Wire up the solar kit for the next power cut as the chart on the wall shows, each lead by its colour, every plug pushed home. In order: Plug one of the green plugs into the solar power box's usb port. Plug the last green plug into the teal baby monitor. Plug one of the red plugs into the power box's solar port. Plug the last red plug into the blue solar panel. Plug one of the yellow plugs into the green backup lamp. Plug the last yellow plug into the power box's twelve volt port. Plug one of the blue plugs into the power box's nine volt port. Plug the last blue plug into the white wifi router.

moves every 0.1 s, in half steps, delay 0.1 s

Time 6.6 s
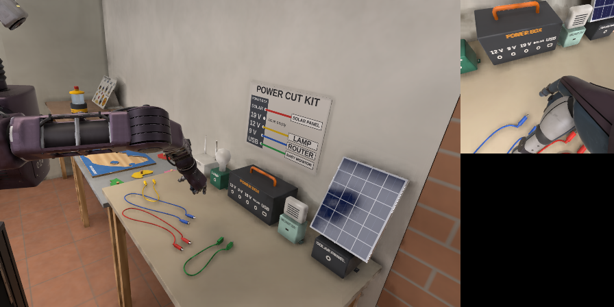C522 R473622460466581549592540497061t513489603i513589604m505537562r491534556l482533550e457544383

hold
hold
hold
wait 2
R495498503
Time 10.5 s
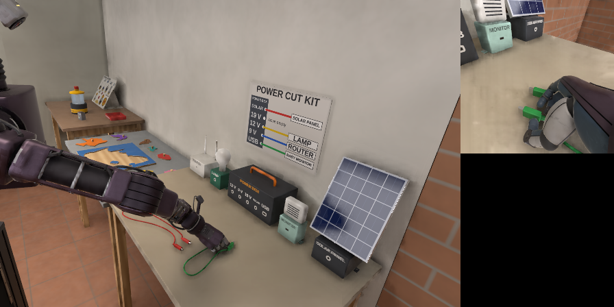C522 R500660433526582551584507446011t514522590i514557592m505537562r492534555l482533550e454579376

hold
hold
Rm500500501
hold
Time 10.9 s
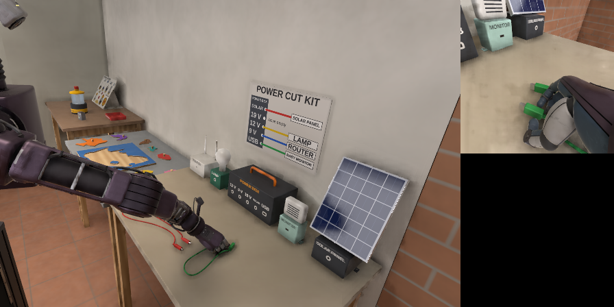C522 R500661433526582551584507446012t514522590i514557592m505537562r492534555l482533550e453580377

hold
hold
hold
hold
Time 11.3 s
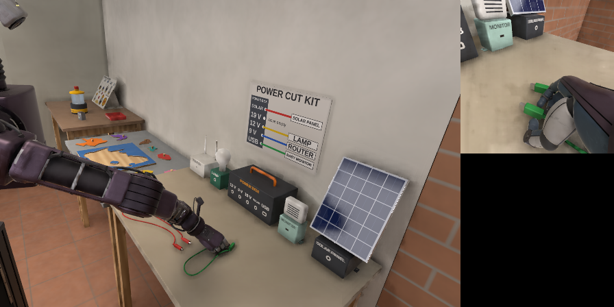C522 R500661433526582551584507446011t514522590i514557592m505536562r492534555l482533550e453580377

hold
hold
Rt501505500i501495500
hold
Ri501495500
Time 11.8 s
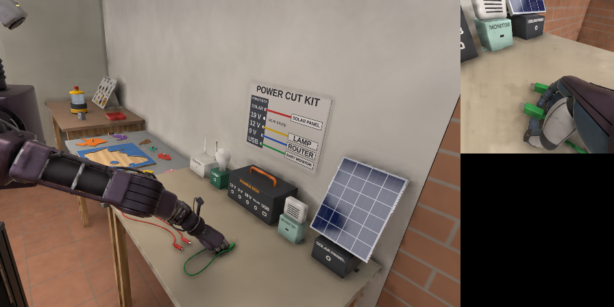C522 R500661433526582551584507446008t514524590i515555592m505536562r492534555l482533550e453580377

Rt500502500i500495500
Ri500495500
Rt500501500i501495500
Rt500496500i501494499
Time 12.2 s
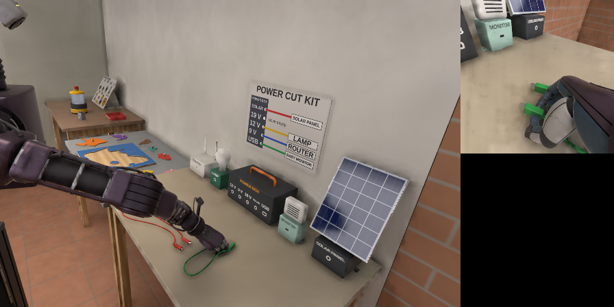C522 R500661433526582551584507446003t515527590i515549592m505536562r492534555l482533550e453580377

Rt500500499i500497498
Rt501505497i501496496m500500498r500500498l500500498
Rt501510496i501495496m500500497l501500498
Rr500500497
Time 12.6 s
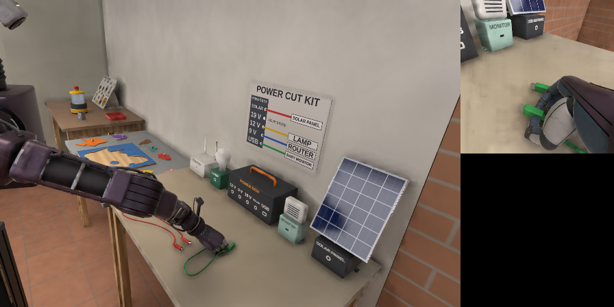C522 R500661433526582551584507446002t515527589i516546591m505537562r492534554l482533549e453581378

Rt500509497i501492497m500500497l501501498
Rm500500497r500500498l501500498
Ri502491496r500500498l500500498
Rt501509496i502491495m500500497r500500498l500500498
